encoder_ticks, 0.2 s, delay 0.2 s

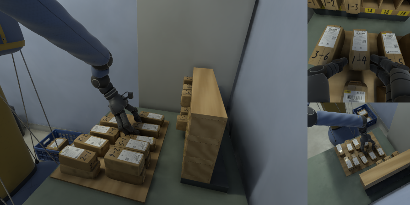R joints 85 14 -124 100 -53 -46 -96, 786 15 40, 57 -1 -82, -2 -100 0, 62, tips 0 -43 176, 15 42 178, -15 42 178. Torso joints 856. Base. Camera 972 -593 503, -15 87 -47, 98 18 2
3017,2203,635,3185,1450,1529,960,62,0,-43,176,15,42,178,-15,42,178,856,0,0,2048

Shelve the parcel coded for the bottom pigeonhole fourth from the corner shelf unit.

3016,2203,635,3185,1450,1529,960,38,0,-27,174,15,29,176,-15,29,177,856,0,0,2048
